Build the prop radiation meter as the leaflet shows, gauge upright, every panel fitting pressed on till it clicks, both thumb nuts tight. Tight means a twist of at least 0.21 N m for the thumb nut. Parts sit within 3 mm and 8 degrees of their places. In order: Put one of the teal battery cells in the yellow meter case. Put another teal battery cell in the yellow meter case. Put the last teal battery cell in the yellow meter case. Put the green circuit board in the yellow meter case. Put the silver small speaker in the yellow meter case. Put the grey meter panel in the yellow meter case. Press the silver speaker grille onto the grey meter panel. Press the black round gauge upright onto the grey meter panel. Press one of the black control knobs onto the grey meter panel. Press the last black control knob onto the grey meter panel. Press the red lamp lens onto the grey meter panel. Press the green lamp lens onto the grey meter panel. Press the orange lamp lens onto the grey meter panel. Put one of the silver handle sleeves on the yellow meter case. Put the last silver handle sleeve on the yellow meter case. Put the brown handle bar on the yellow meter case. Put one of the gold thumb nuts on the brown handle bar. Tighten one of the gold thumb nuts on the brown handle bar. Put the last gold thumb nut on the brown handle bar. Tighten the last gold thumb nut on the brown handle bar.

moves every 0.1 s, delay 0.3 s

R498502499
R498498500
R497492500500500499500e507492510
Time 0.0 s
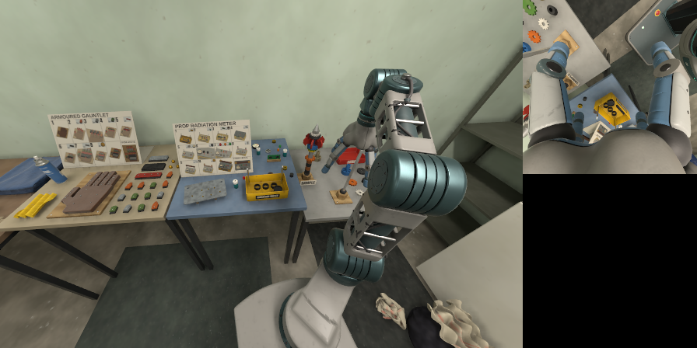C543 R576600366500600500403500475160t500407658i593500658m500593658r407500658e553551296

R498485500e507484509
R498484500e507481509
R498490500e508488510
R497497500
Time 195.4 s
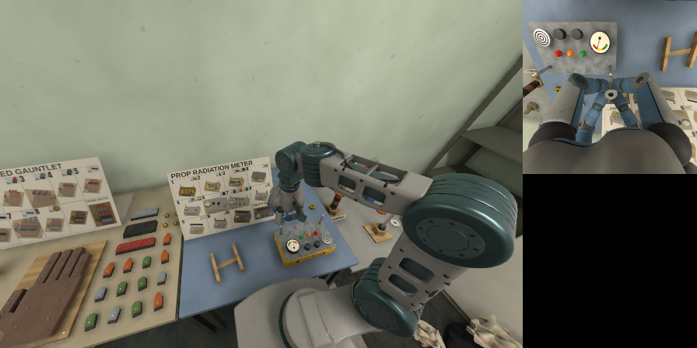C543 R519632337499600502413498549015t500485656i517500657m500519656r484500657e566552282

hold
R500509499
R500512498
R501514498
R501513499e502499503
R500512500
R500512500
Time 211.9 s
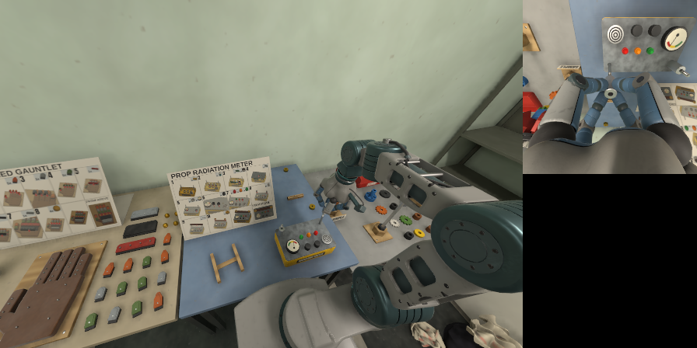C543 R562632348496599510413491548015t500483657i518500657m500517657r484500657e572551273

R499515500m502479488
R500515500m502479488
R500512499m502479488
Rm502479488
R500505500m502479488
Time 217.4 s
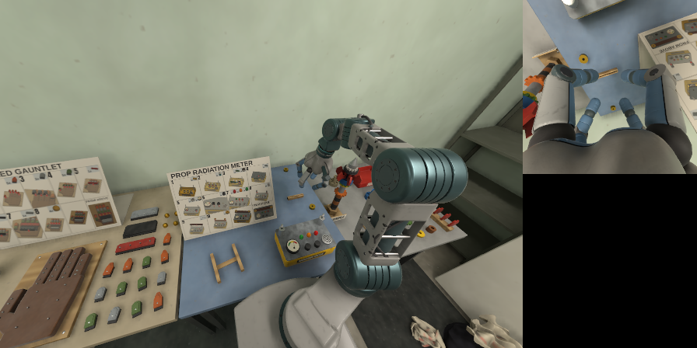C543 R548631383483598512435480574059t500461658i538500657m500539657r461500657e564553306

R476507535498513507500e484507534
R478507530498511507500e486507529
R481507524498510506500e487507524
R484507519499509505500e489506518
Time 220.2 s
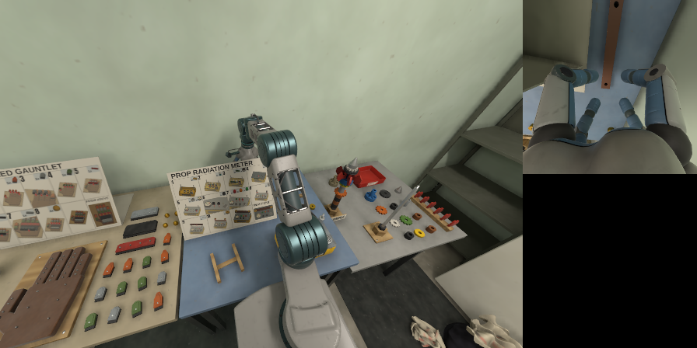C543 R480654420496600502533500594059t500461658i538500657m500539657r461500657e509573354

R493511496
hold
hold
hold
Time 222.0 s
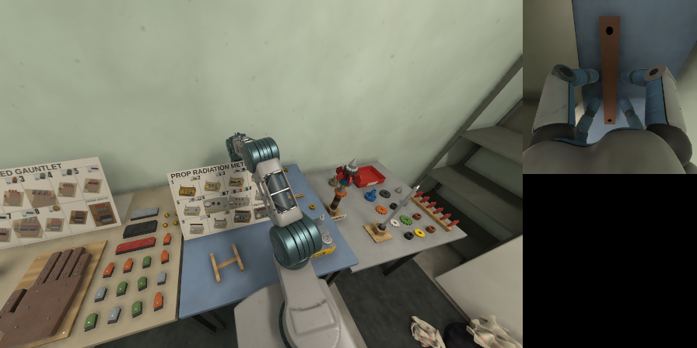C543 R470675416500600500543500590059t500461658i538500657m500539657r461500657e499581357

Rt500505499i496500500m500496500r504500500
Rt500506499
Rt500505500i496500500m500496500
Rt500504500i496500500m500496500r504500500
Rt500504500i496500500m500496500
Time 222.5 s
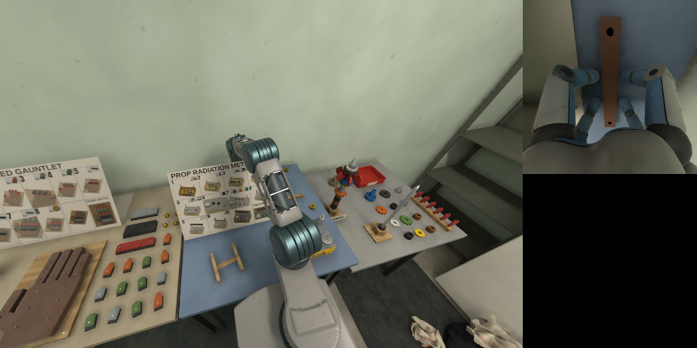C543 R470676416500600500543500590054t500464657i537500657m500537657r463500657e499582357

Rt500504500i496500500m500496500r504500500
Rt500504500i496500500m500496500r504500500
Rt500499500i499500500m500496500
Ri501500500m500500501r504500500
Rm500501500r501500500
Rt500504499i495500498m500495498r503500499
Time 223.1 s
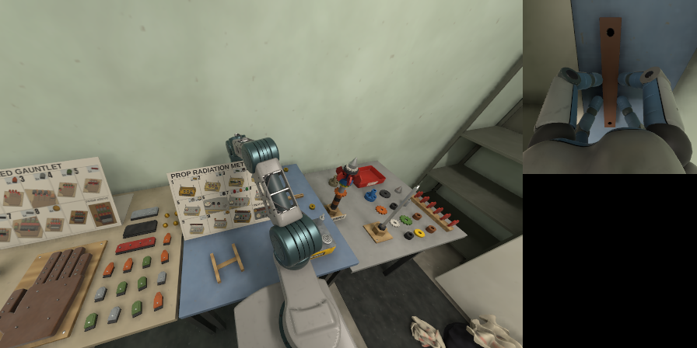C543 R470676416500600500543500590041t500471657i531500657m500531657r469500657e499582357

Rt500508498i490500497m500490496r508500497
Rt500509497i486500495m500487495r511500495
Ri488500496r511500496
hold
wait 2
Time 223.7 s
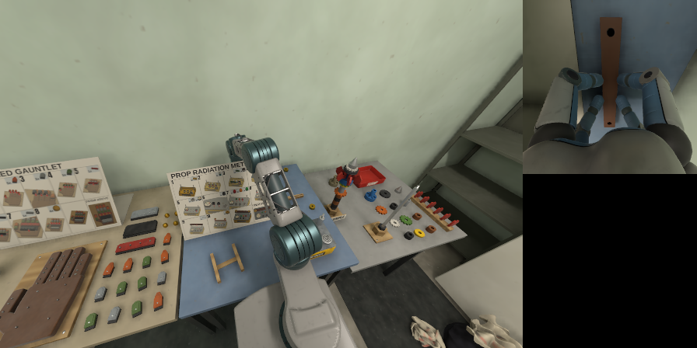C543 R470676416500600500543500590038t500472657i529500657m500529657r471500656e499582357

hold
R500495501
R500485501
R499475501500501500500
R499470500
R499462500
R499457500
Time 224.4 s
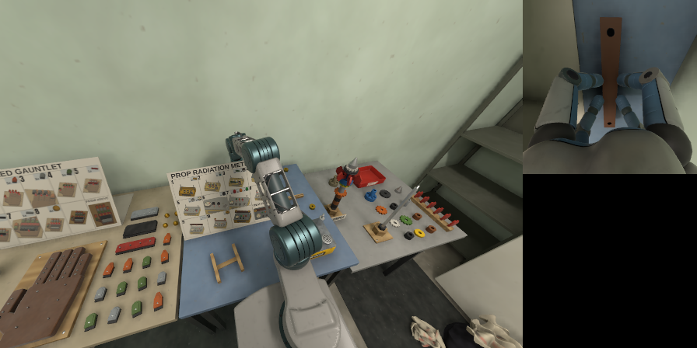C543 R470672416500600500543500590038t500472657i529500657m500529657r471500657e499580356

R499453499
R499453499
R499452499500501500500
R499451498
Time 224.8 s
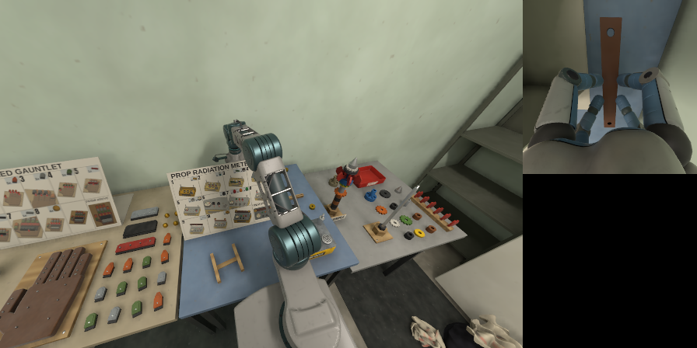C543 R469655416500600500544500590038t500472657i529500657m500529657r471500657e500575353

R499451497499501499500
R500452495499501499500
R503454493
R509456490500501500500
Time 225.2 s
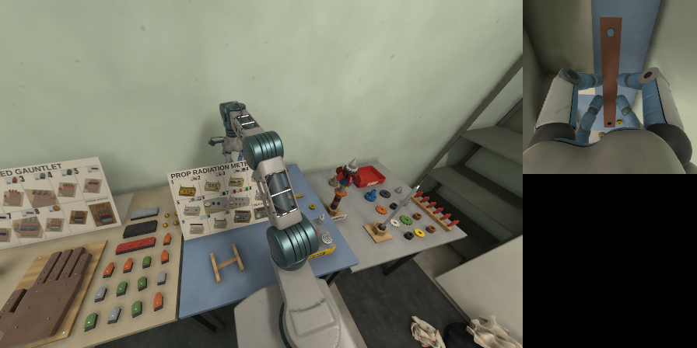C543 R469632416499600501545500589037t500472657i529500657m500529657r471500657e500572350

R518463483500502500500
R527473477e525473480
R536485471499501500500e538464468
R541498468499501500500
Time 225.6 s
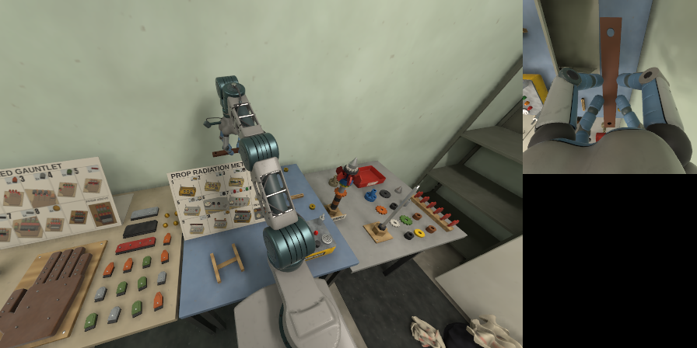C543 R470610413500600501546500589037t500472657i529500657m500528657r471500656e498574352

R541508467m499489496
R541513466499501500500m499489496
R542517468m499490496
R542520469499501500500m499490496
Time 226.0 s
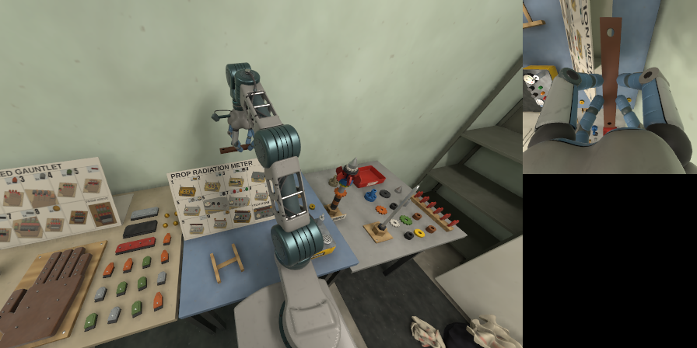C543 R484601402500600500548500588037t500472657i529500657m500528657r471500656e511561339

R540523468m499490496
R539524467m498490496
R539525468m498490496
R537526468m498490496
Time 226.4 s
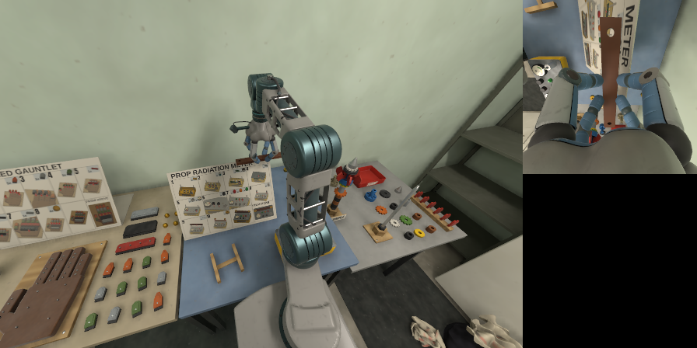C543 R501606388500600500549500587037t500472657i529500657m500528657r471500656e526553321

R534527468m498490496
R533528467m498490496
R533529467m498490496
R532530466m498490496e518507466
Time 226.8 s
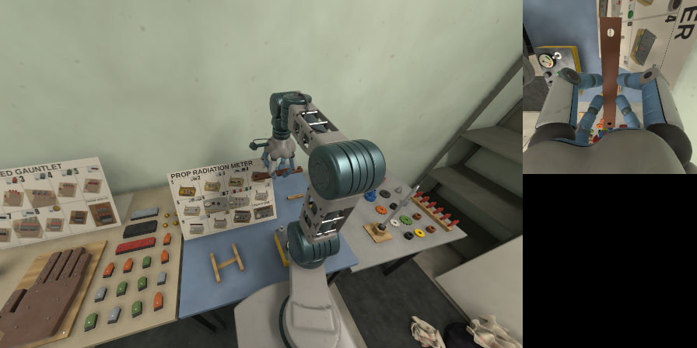C543 R518615374499600500549500587037t500472657i529500657m500528657r472500656e536552304

R528530465m498490496
R524530465m498490496e517511467
R518528468m498490496e515511470
R512525472m498490496e511511474
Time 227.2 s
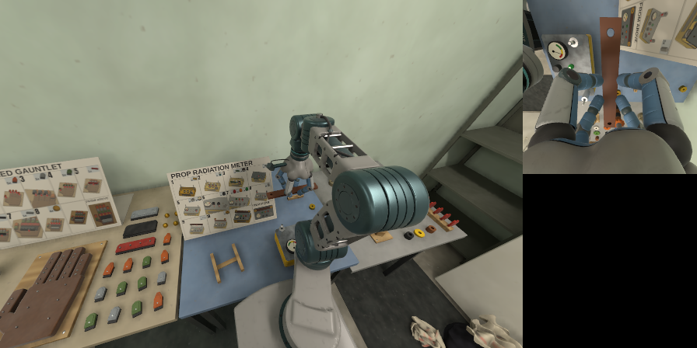C543 R532626360499600500549500587037t500472657i529500657m500528657r472500656e544554289

R506520478m498490496e506509480
R502516485m498490496e503506486
R501511492m498490496
Rm498490496
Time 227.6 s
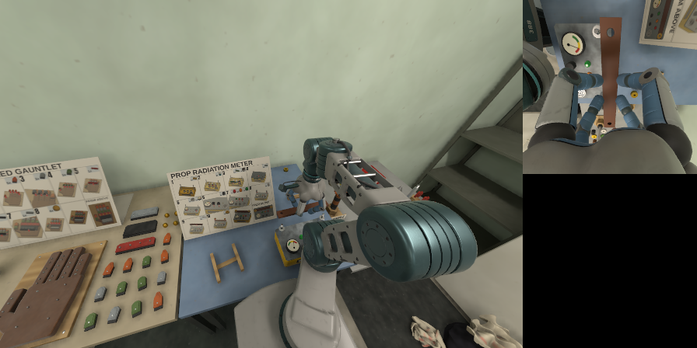C543 R540635347499600500549500587037t500472657i529500657m500528657r472500656e550559276

Rm498490496
Rm498490496
Rm498490496
Rm498490496
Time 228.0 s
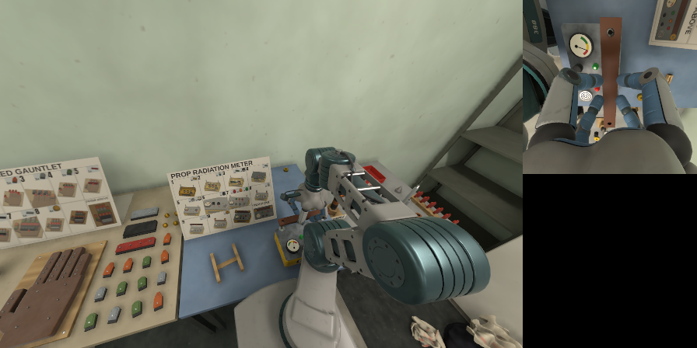C543 R540639342500600500549500587037t500472657i529500657m500528657r472500656e551561272

Rm498490496
Rm498490496
Rm498490496
Rm498490496
Rm498490496
R500506500m498490496e506499501
R500510501m498490496e514496505
R500512501500499500500m497490496e518494507
R500513500m497490496e516494507
R500512499m497490496e513495506
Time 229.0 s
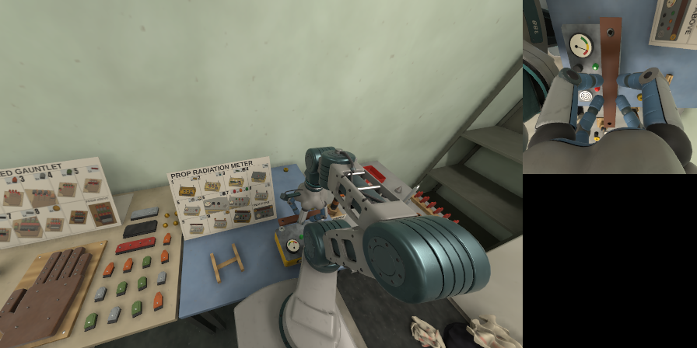C543 R540639342500600500549500587037t500472657i529500657m500528657r472500656e552560273

R500512500m497490496e510495506
R500510500m497490496e507497504
R500507500m497490496
Rm497490496
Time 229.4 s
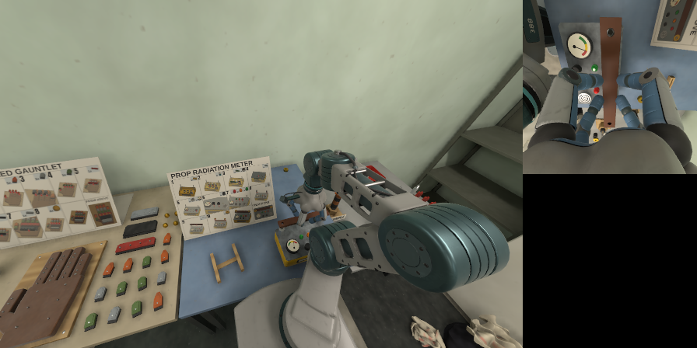C543 R540642342500600499548501588037t500472657i529500657m500528657r472500656e558558276

Rm497490496
Ri490500496m497490496
R500506500m497490496r511500496
R500510500m497490496e505496505
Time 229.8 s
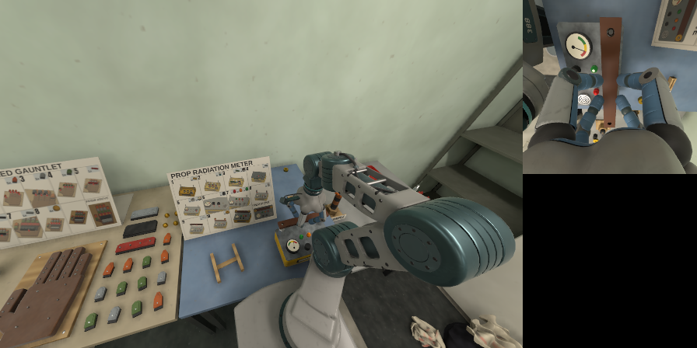C543 R540643342500600500548500588037t500472657i529500657m500528657r472500656e560557277

R500515501m497490496e509493510
R500516500m497490496r510500496e509494510
R500514499m497490496e506496507
R500510499m497490496e503498504
R500507500m497490496
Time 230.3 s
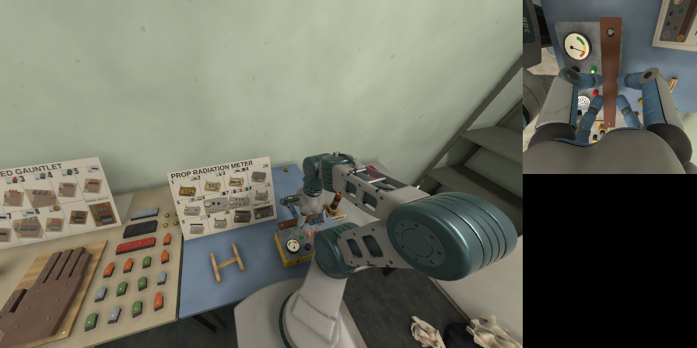C543 R540646343500600500548501588037t500472657i529500657m500528657r472500656e562556279

Rm497490496
Rm497490496
Rm497490496
Rt500504498i495500498m498495498r505500498
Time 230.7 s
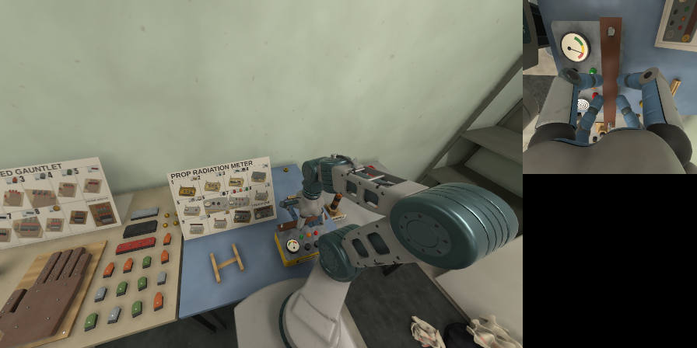C543 R540648342500600500548501588037t500472657i529500657m500528657r472500656e563554281

R500504500t500501500i499500500m500501500r499500500
Rt500498500i502500500m500502500r498500500e504499502
R500503501t500496500i504500500m500504500r496500500
R500499501t500493500i506500500m500506500r494500500
R499491501t500492500i507500500m500507500r493500500e507499498
R499483501500498500500t500495501i504500501m500504501r496500501e509499496
R501476502500494500500
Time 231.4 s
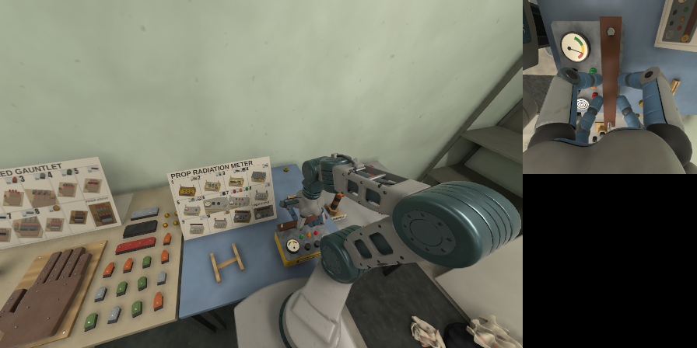C543 R540648343500600500548501588042t500470657i531500657m500531657r469500657e564554282

R501474509500487500500
R503476518500481500500
R507484526500477500500
R510494530500476499500
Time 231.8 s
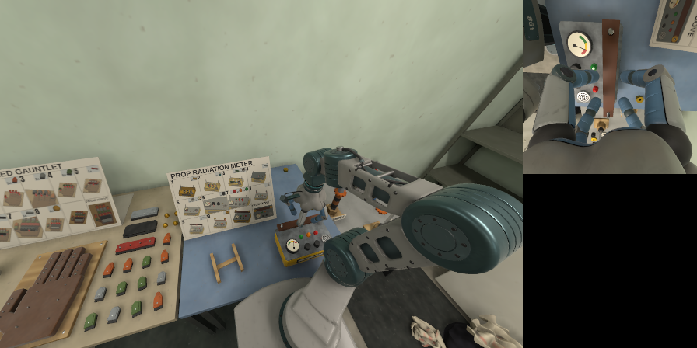C543 R540639343500600500545500590055t500463657i537500658m500537658r463500657e567554280

R511503531500475499500
R511510529500475500500
R512515527500475500500
R513520524501475499500
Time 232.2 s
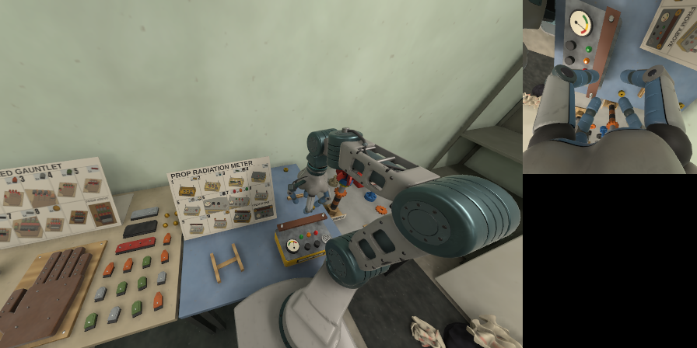C543 R543630353500600500515500599055t500463658i537500658m500537658r463500658e564552285

R514525522501475499500
R514529520501476500500
R514532518501476500500
R515534517501475500500
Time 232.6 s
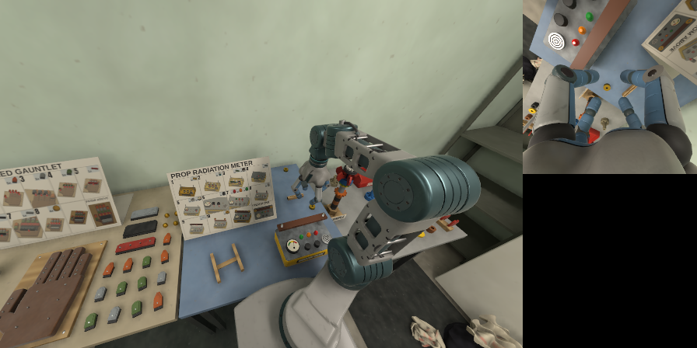C543 R548634364500600499478501598055t500463658i537500658m500537658r463500658e562551296

R517537516501476500500
R518541517501477500500
R517541517501479499500
R515537515501484499500
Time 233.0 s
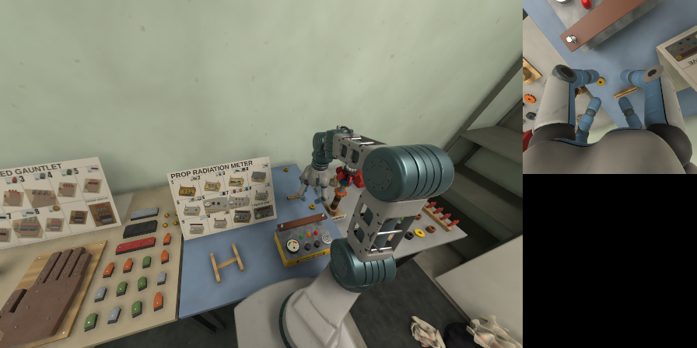C543 R554645372500600499445500583055t500463658i537500658m500537658r463500658e562553306

R512529512501489500500
R510522509501492500500
R507515506
R503510502501498499500
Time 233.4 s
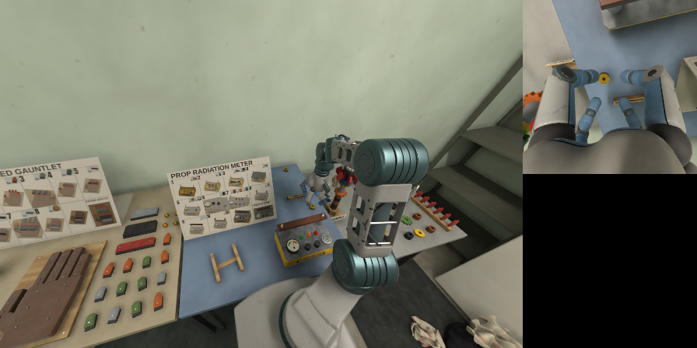C543 R561659379500600499422500563055t500463658i537500658m500537658r463500658e563557318

hold
R500505499500500500500
R500504500
hold
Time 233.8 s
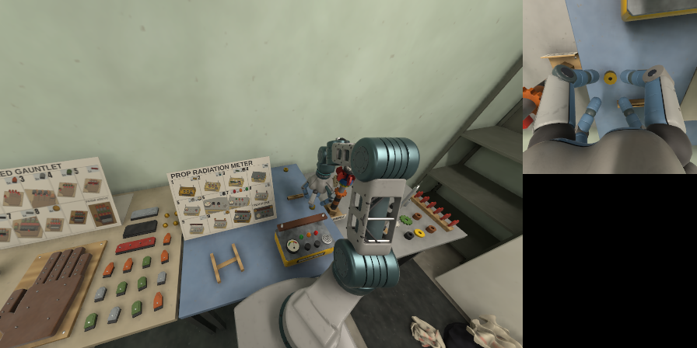C543 R564664382500600500418500557055t500463658i537500658m500537658r463500658e564559322

hold
hold
R499511500t500505500i494500500m500495500r505500500
R498517500
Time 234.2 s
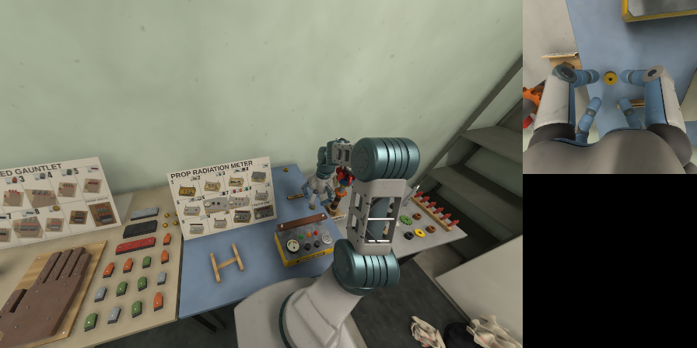C543 R564664382500600500418500557055t500463658i537500658m500537658r463500658e564559322

R498523501t500501499i498500499m500497499r502500499
R499525501t500505499i493500498m500492498r507500498
R499523501t500502500i499500500m500499500r501500500
R499520501
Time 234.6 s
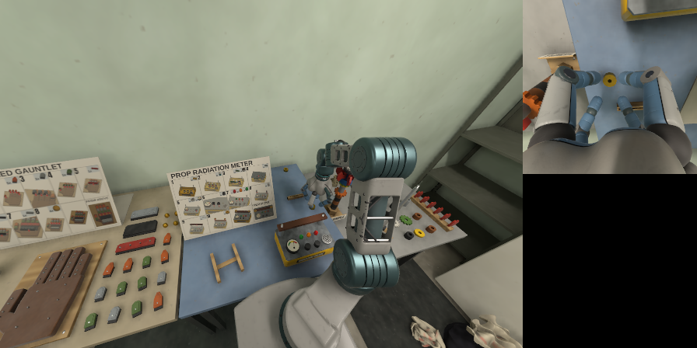C543 R564667382500600500418500557047t500467658i532500658m500533658r467500658e564560324

R499517500
R500514500
hold
hold
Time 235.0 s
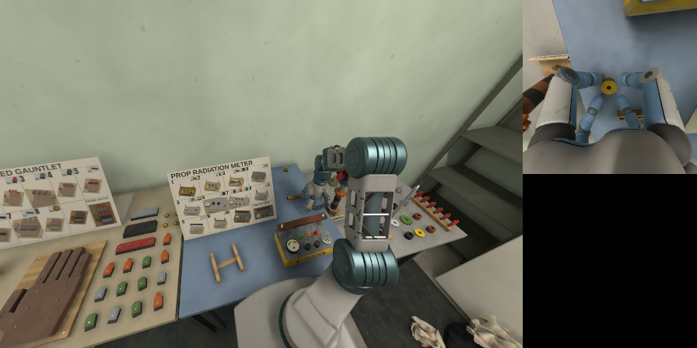C543 R563675382500600500418500557043t500469657i531500657m500531657r469500657e564562328

R500506500t500505500i495500500m500495500r505500500
hold
Rt500505500i495500500m500495500r505500500
Rt500505500i495500500m500495500r505500500
Rt500505500i495500500m500495500r505500500
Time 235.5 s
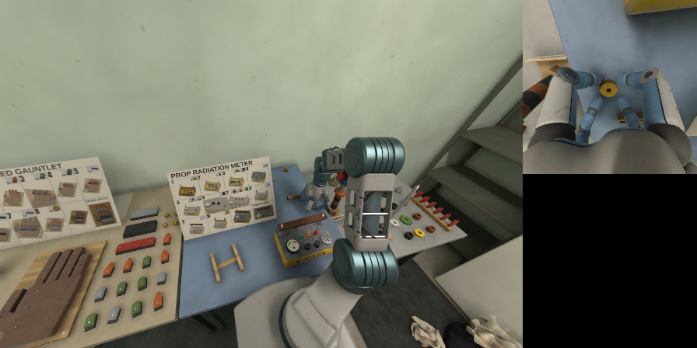C543 R563676382500600500418500557042t500470657i530500658m500531658r469500657e564563330

Rt500505500i495500500m500495500r505500500
Rt500505500i495500500m500495500r505500500
Rt500501500i499500500m500499500r501500500
Rt500504498i494500497m500495497r505500497
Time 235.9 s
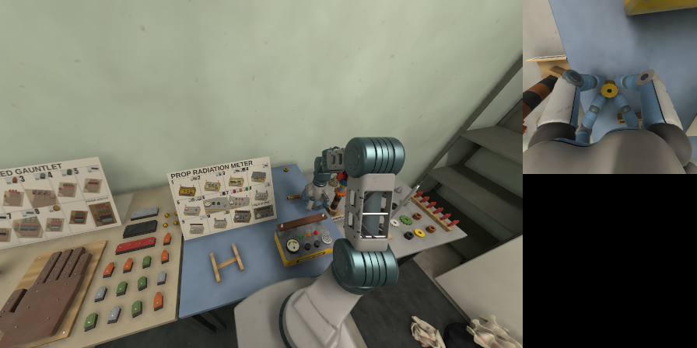C543 R563676382500600500418500557030t500476658i524500658m500524658r476500657e564563330

Rt500507496i490500495m500490495r510500495
Ri489500495m500489495r511500495
hold
hold
R500498500500499500500
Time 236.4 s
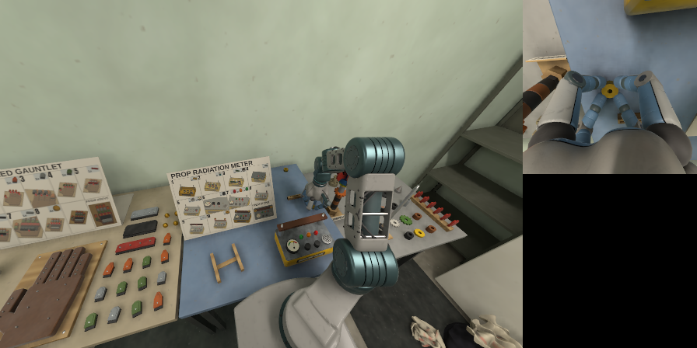C543 R563676382500600500418500557025t500478657i522500657m500522657r478500657e564563330

R500488500500497500500
R501478500500493500500e503493483
R501471499500488500500
R500466496500482500500
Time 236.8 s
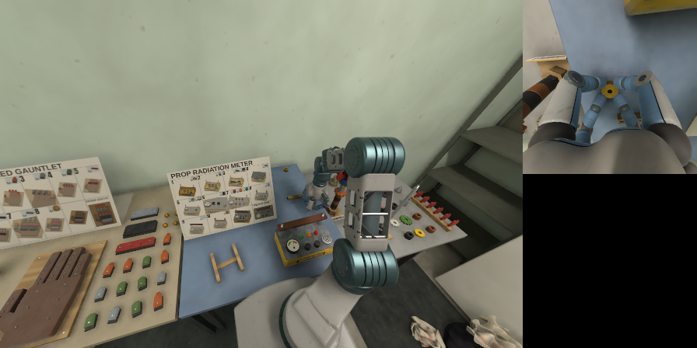C543 R563675382500600500417500556025t500478657i522500657m500522657r478500657e564563329

R499464494500478500500
R499467493500476500500
R500471492499475500500
R499475491499475500500
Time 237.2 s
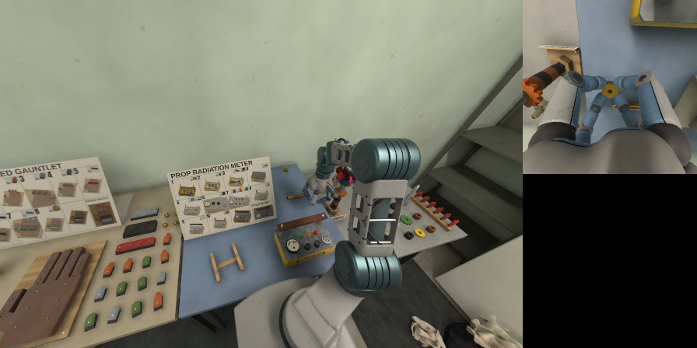C543 R563662381500600500409500542024t500478657i522500657m500522657r478500657e564559320

R499478489500475500500
R499482486500475500500
R500486485499475500500
R500489484499475500500
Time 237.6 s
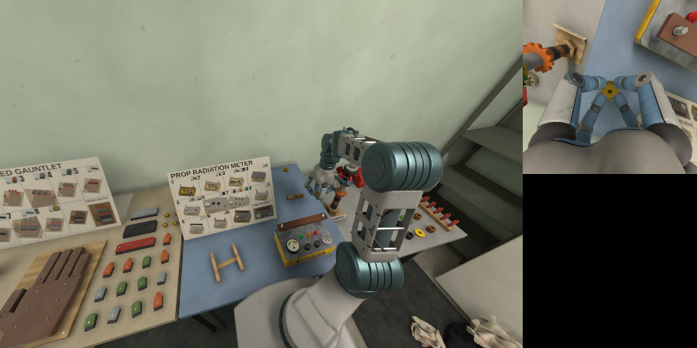C543 R563647378500600500400500507024t500478657i522500657m500522657r478500657e565555311

R499491483500475500500
R499493479500475500500
R499496476499476500500
R500501474499476500500
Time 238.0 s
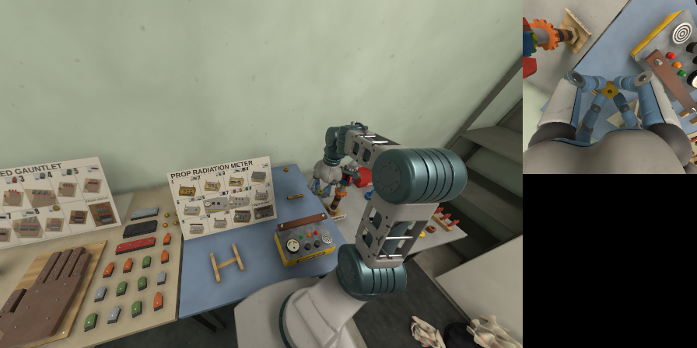C543 R563638372500600500405500470024t500478657i522500657m500522657r478500657e566553303

R500505473500477500500
R499509472500480500500
R499511473500484500500
R498512478499488500500
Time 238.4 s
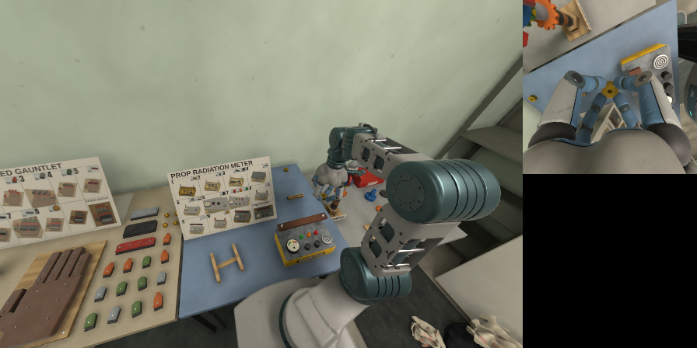C543 R563635362500600500422500438024t500478657i522500657m500522657r478500657e567552292

R498510483499492500500
R499508491
hold
hold
